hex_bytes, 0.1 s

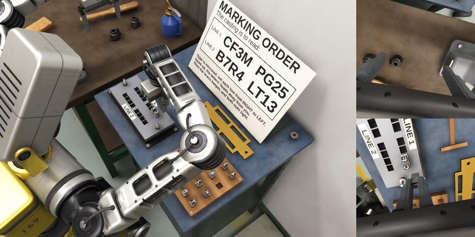R -63 812 568, 0 100 -1, 83 0 56, 12. L -283 749 890, 0 100 0, -83 0 -56, 110. Base. Camera 912, -2 85 53, 100 2 0

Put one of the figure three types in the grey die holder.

8D37C5802800800800FFF800800800800800800000800800800
